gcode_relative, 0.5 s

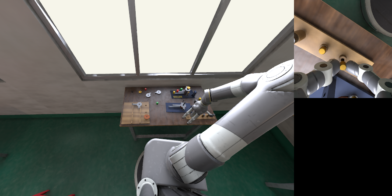R 448 -214 809, 0 0 -100, -59 81 0, 7, tips 0 -16 175, 30 98 175, 0 14 177, -30 95 176. Base. Camera 13 164 1595, 59 6 -81, 10 -100 0

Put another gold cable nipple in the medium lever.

G91 G1 X1.7 Y16.0 Z31.4 A0.0 B0.0 C-5.2 S0.0
